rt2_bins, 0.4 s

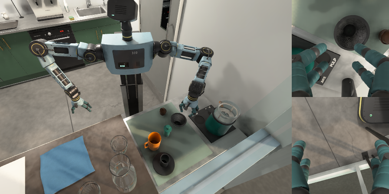R 169 -418 28, 0 0 -100, 0 100 0, 112, tips 19 -66 131, 19 66 131, -19 66 131, -19 -66 131. L 399 353 195, 0 1 -100, -69 -72 -1, 45, tips 19 31 131, 19 -30 131, -19 -30 131, -19 30 131. Base. Camera 916 -1 965, -66 9 -75, 13 99 1

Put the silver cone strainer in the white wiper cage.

0 128 128 128 128 128 128 0 128 128 128 128 128 128 128 128 128 128 128 128 125 107 87 128 128 134 153 128 128 128 128 128 128 128 128 128 128 128 128 128 128 128
